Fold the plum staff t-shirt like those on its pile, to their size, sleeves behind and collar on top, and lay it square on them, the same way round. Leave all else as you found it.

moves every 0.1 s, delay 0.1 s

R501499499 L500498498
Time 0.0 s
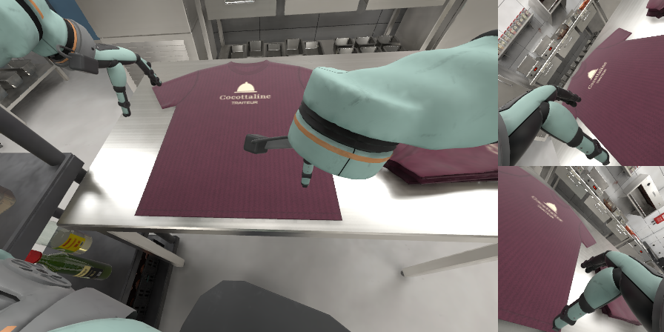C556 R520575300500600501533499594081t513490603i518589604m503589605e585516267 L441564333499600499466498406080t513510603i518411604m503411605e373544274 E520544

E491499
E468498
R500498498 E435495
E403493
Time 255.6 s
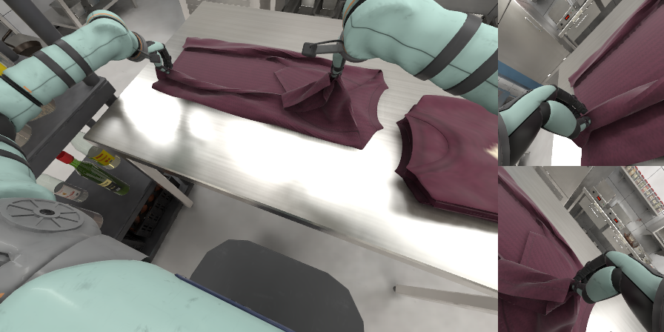C563 R541586345502600506528494596000t514539601i518548605m504544603e590552270 L428606382501600504482504402000t515463601i519451605m503451605e384559293 E522552

R509513518498500501500 L502500503497500500500
R508514518497500501500 L501501503497500500500
R508515517497499501500 L502501503497500501500
R508516516498499501500 L503501503497500501500
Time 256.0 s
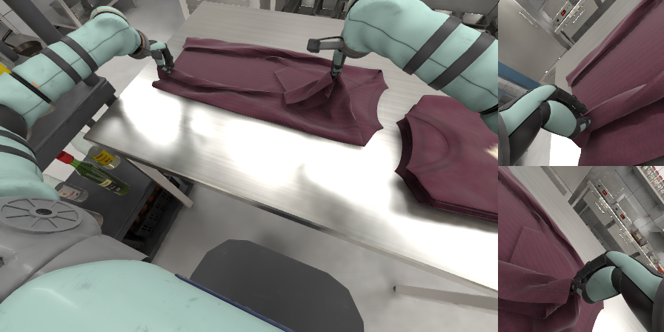C564 R545593354501600501527499596000t514539601i518548605m504544603e586555272 L428608384500600499482499402000t515463601i519451605m503451605e386560296 E522552

R507517514497499501500 L502500503496500501500
R507518513497499501500 L502501502496500501500
R506517512497499501500 L502502502497500501500
R505515511497498501500 L501501502497500501500
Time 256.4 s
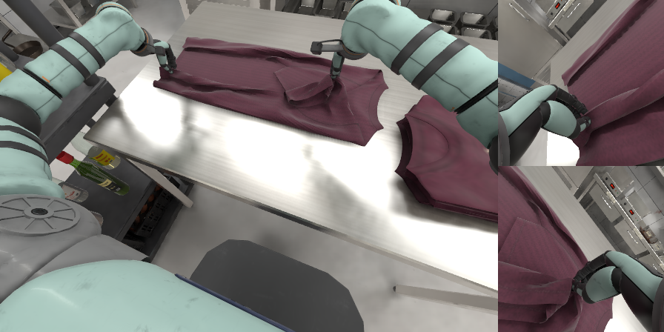C564 R548601361499600495526505597000t514539601i518548605m504544603e580558274 L429609386498600493482493402000t515463601i519451605m503451605e390562299 E522552

R504513509498498501500 L501501502497500501500
R503511506498499500500 L502501501497500500500
R502506502
R501500499500500500500 L501498499
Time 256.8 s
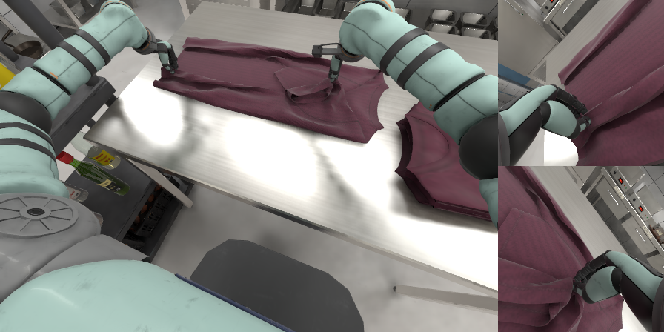C564 R549607365498600490523510597000t514539601i518548605m504544603e573559276 L430610387498599488482488402000t515463601i519451605m503451605e393563302 E522552

R500498498
hold
hold
R500499500t503522487i499480490m500494497 L500498500t502476487i498520490m501511494
R501500501t501511495i499488495m500498499 L501498502t500488495i498512495m501506497
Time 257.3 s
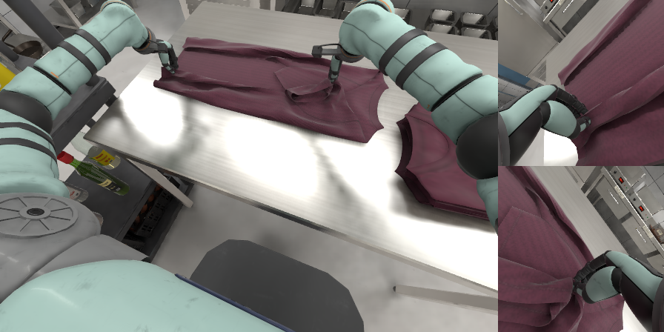C564 R549608365498600490523510597000t514539601i518548605m504544603e572559277 L430610387498599489482488402000t515463601i519451605m503451605e393563302 E522552

R502500502t499493502i500501500m500507502 L501498503t499505501i499500499m500498499
R502500502t499489503i501503500m500507502 L501498503t499510503i501497500m500498500
R501498502t499481503i500509500m500513502 L501497503t499517503i501491501m500492500
R501496502t499489502i500504501m500504501 L501497503t499512502i501494501m500496500
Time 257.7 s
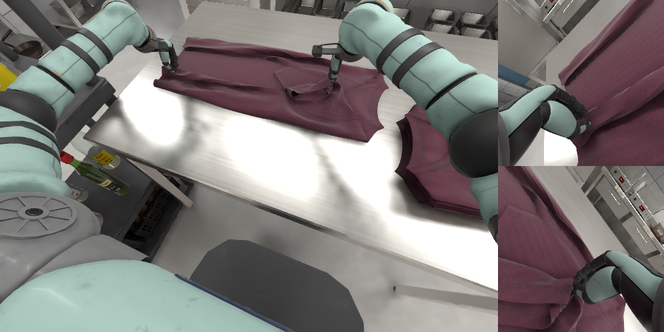C564 R550609367498599490523510597002t513535602i518549605m504549604e569559277 L430610388498599488482488402004t514467602i517451604m503449605e395563303 E522552

R502495501t500491501i500507501m500506501 L501496502t499510500i500493500m500493500
R501494501t500497500i500502500m500502500 L501494502t500502500i500499500m500499500
R501491500t500493500i500507500m500507500 L502490501t500505500i500494500m500494500
R501488499t500493500i500507500m500508500 L502487500t500502500i500498500m500497500
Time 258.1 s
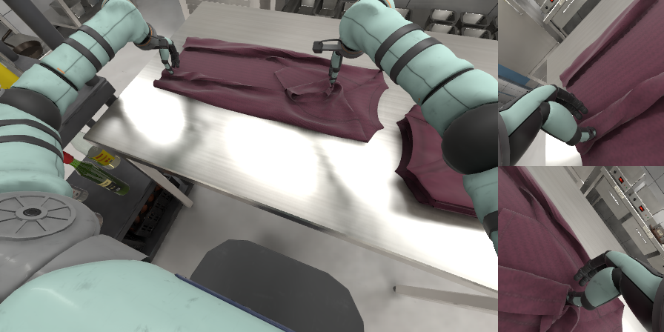C564 R550607369498600490523510597022t513522604i518557606m504557606e566558278 L430609390498599488482488402024t513480604i518443605m503443605e396563304 E522552

R501485497502500500500 L503479499502500500500t500506500i500494500m500493500
R501484495503501500500t500499500i500501500m500501500 L506472499504501500500t500502500i500498500m500498500
R501482495503501500500t500498500i500502500m500501500 L509471497505502500500t500504500i500496500m500496500
R501481495503500499500t500498500 L512472494505502499500m500498500
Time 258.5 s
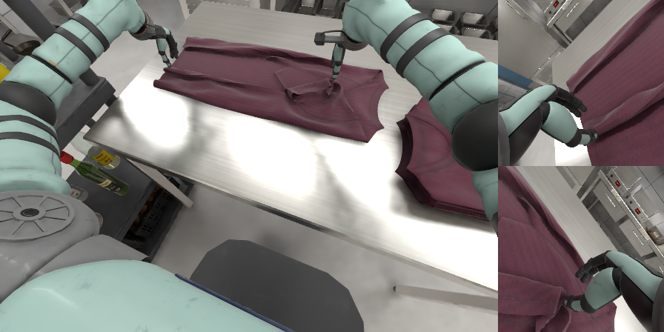C564 R550602369498600493524508597035t513516604i518563606m504564606e569556278 L432601391498600491482491402034t512484604i518438605m503437605e396560305 E522552

R501481495503500499500 L514476493505502499500
R502482495503501500500 L516481492505503499500
R503483495504501500500 L521483491504503499500
R504486494504501499500 L526484490503504499500
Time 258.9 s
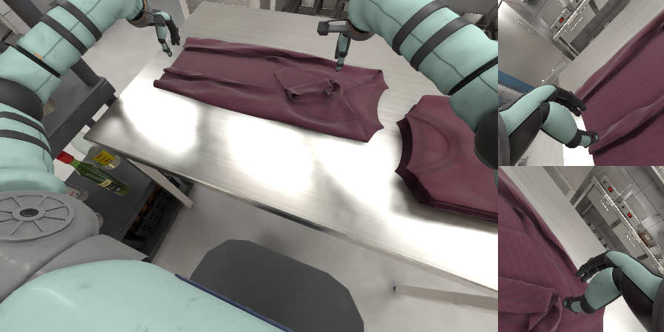C564 R551594368499600497525503597037t513514604i518564606m504564606e574554277 L438592389499600499478499402038t512486604i518436605m503435605e393557304 E522552

R505489494 L531485486503504499500
R506492495502501500500e507495498 L535486483503504499500t500501500i500499500
R506493495502501500500 L538488482503504498500
R508492494501501499500 L541490481503505498500
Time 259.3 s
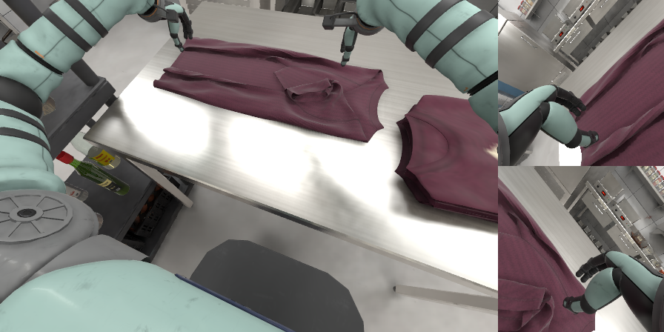C564 R553590366500600502526498597038t513514604i518565606m504564606e579552275 L451586384500600504472504404038t512486604i518435605m503435605e394556305 E522552

R509492494501501499500 L543491480503505499500
R511492494502501500500 L544491480503505499500
R512493494502501500500 L543493481503505499500
R514494494m500501500 L543495482503505499500
